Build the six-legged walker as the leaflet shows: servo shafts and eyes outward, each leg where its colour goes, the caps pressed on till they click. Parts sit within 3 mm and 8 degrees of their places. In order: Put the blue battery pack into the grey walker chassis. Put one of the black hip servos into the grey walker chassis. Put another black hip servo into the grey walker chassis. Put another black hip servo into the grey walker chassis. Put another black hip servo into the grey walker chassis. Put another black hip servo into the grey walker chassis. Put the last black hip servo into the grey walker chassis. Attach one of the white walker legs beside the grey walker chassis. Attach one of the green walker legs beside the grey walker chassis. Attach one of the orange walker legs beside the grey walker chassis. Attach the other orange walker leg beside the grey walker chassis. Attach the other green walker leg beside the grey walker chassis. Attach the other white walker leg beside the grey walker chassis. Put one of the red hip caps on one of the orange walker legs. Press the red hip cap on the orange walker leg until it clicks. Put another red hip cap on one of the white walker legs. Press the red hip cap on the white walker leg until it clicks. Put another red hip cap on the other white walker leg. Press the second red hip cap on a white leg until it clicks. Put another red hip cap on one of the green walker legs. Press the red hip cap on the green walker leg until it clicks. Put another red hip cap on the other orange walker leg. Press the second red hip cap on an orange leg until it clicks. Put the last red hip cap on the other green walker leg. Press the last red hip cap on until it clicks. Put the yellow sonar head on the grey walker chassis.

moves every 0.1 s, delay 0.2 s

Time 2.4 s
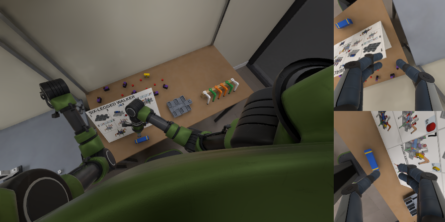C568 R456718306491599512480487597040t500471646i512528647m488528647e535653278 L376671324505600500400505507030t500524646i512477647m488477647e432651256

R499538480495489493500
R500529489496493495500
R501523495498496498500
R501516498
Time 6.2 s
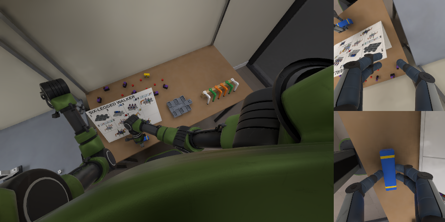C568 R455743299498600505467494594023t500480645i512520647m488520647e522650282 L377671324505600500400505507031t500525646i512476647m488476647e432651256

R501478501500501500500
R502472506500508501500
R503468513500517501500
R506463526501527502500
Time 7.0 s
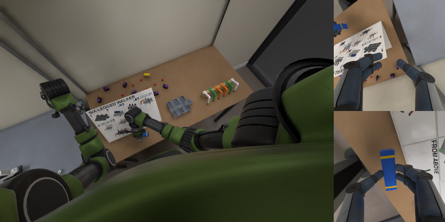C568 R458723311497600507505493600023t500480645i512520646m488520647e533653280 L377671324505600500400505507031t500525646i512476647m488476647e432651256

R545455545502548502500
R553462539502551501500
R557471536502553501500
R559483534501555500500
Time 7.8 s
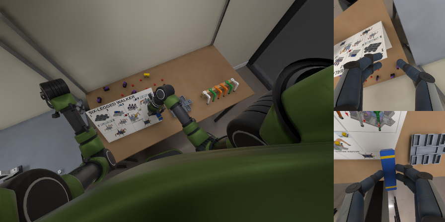C568 R491704341506599508596492528023t500480645i512520646m488520647e550655268 L376671324505600500400505507031t500525646i512476647m488476647e432651256

R553526539500556500500
R552530537500556500500
R550532535500555501500
R543533530500551502500
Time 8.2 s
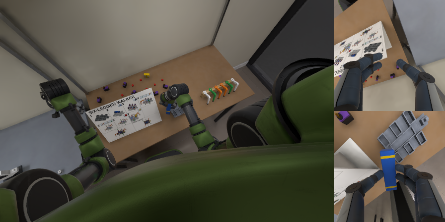C568 R509712355509600501592492462023t500480645i512520646m488520647e551654266 L376671324505600500400505507031t500525646i512476647m488476647e432651256

R534533524500545503500
R523531515500536503500
R514527508500526502500
R506523503501515501500
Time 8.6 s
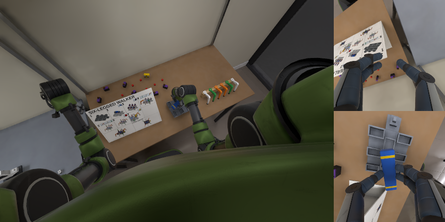C568 R521722363505600496561494421023t500480645i512520646m488520647e549655268 L376671324505600500400505507031t500525646i512476647m488476647e432651255

R502519501501507500500
R501514500
R500510499
R500505499
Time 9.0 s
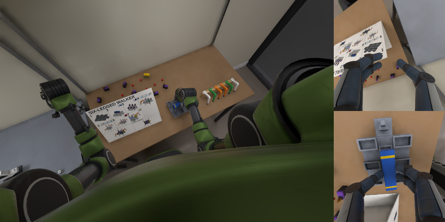C568 R523730365502600495546495411023t500480645i512520646m488520647e549655269 L376671324505600500400505507031t500525646i512476647m488476647e432651255

R500503499
hold
hold
hold
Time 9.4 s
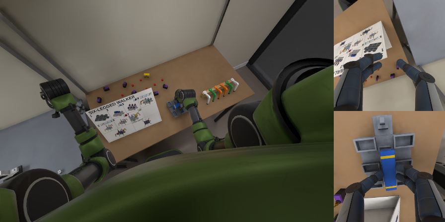C568 R523732365502600496546495411023t500480645i512520646m488520647e549655270 L376671324505600500400505507031t500525646i512476647m488476647e432651255

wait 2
R501502501499500499500
R501505503498501499500
R501507503
R500507501
R500506500
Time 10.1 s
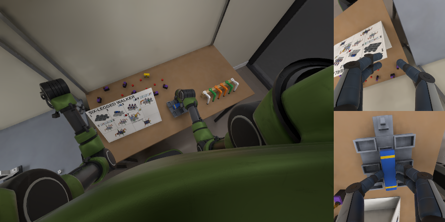C568 R523733366503600494545493411023t500480645i512520646m488520647e549655272 L376671324505600500400505507031t500525646i512476647m488476647e432651256

R500506499
R501505499
R501504499
hold
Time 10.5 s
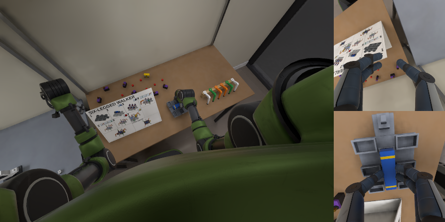C568 R523736366503600494545493411023t500480645i512520646m488520647e549655273 L377671324505600500400505507031t500525646i512476647m488476647e432651256

hold
R502498499t500513496m500487495
R502493499
R502490499 L501499499
R501488499
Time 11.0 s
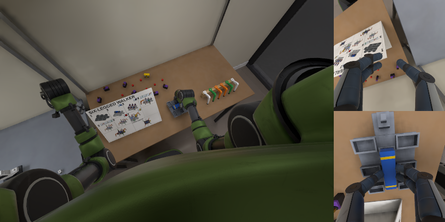C568 R523736366503600494545493411023t500480645i512520646m488520646e549655273 L377671324505600500400505507031t500525646i512476647m488476647e432651256

R501490499
hold
hold
hold
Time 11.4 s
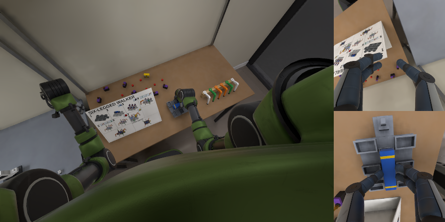C568 R524732366503600494545493411023t500480645i512519646m488519646e549655272 L376671324505600500400505507031t500525646i512476647m488476647e432651255

hold
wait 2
R500501499500499501500
R500504499500499502500
R500506499500499502500
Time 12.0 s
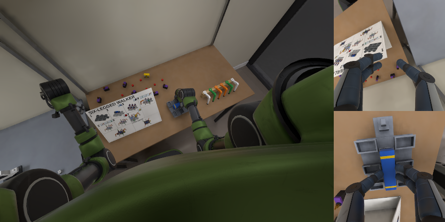C568 R524732366503600494545493411023t500480645i512519646m488519646e549655272 L376671324505600500400505507031t500525646i512476647m488476647e432651255

R500507500
R500507500
R501506499
R500505499
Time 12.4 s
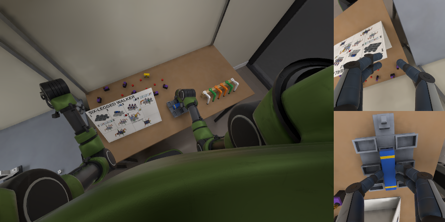C568 R523735366501600494546494412023t500480645i512520646m488519646e549655272 L376671324505600500400505507031t500525646i512476647m488476647e432651255

R500504498i500488496m500489497
hold
hold
R499498498
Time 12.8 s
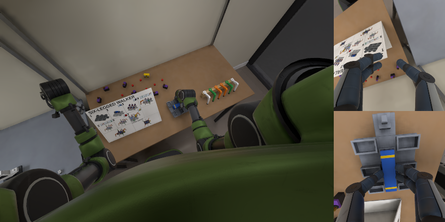C568 R523736366501600494546494412023t500480645i512520646m488520646e548655273 L376671324505600500400505507031t500525646i512476647m488476647e432651256

R499493498500500500500
R499490498
R500488498
R501490499
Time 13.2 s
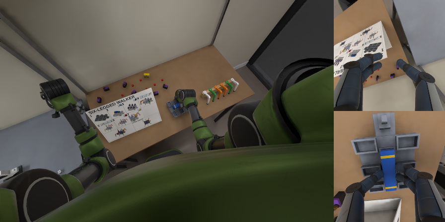C568 R523734366501600494546494411023t500480645i512520646m488520646e549655272 L376671324505600500400505507031t500525646i512476647m488476647e432651255

hold
hold
hold
hold
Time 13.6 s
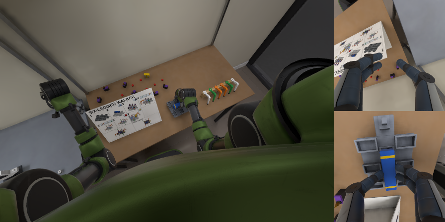C568 R523732366501600494546494412023t500480645i512520646m488520646e549655271 L376671324505600500400505507031t500525646i512476647m488476647e432651255

hold
R500498499
hold
hold
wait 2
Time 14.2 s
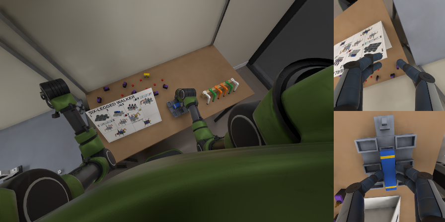C568 R523732366501600494546494412023t500480645i512520646m488520646e549655271 L376671324505600500400505507031t500525646i512476647m488476647e432651255

hold
R500502499501500500500
R500505499501500499500
R500508498
R500507499
R500507499
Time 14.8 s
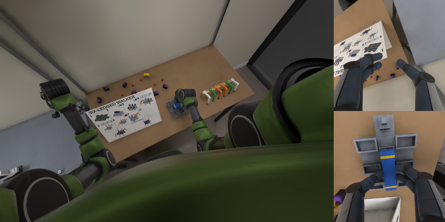C568 R523734366502600495546494412023t500480645i512520646m488520646e549655271 L376671324505600500400505507031t500525646i512476647m488476647e432651255

R501506499
R500505499
R500504499
hold
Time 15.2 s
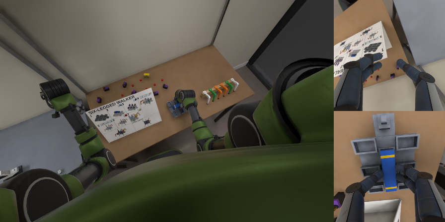C568 R523736366502600495546494411023t500480645i512520646m488520646e548655272 L376671324505600500400505507031t500525646i512476647m488476647e431651255

hold
hold
hold
R499498498
R499494498
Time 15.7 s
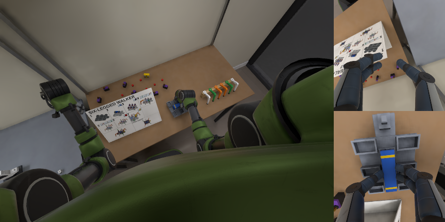C568 R523736366502600495546495411023t500480645i512520646m488520646e548655273 L376671324505600500400505507031t500525646i512476647m488476647e432651256

R499490498
R500489498
R500491499501500500500
R501494498
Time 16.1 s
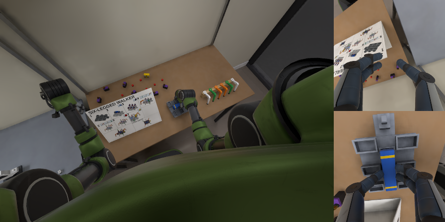C568 R523733366502600495546494412023t500480645i512520646m488520646e549655271 L377671324505600500400505507031t500525646i512476647m488476647e432651255

hold
hold
hold
R500499500
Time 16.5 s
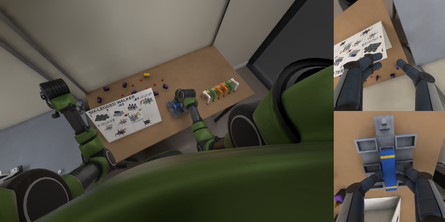C568 R523733366502600495546495411023t500480645i512520646m488520646e549655271 L376671324505600500400505507031t500525646i512476647m488476647e432651255

hold
hold
hold
R500502499501501499500
R500504499501501498500
